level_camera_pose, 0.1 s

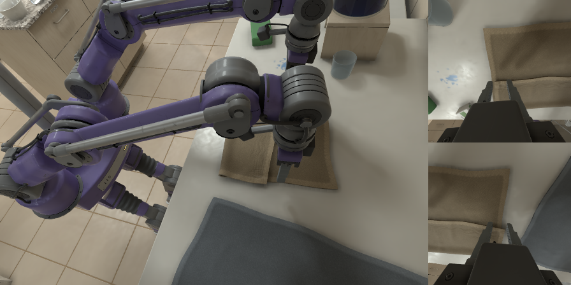R 52 533 249, -8 100 2, -17 0 -98, 31. L 95 532 489, -16 99 3, -17 0 -99, 31. Camera 594, -16 84 53, 98 18 0
R513633312492600502483500402031 L524633372484599503483500401031

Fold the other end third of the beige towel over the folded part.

R520633311509600498482500402031 L530633371501600499483500401030
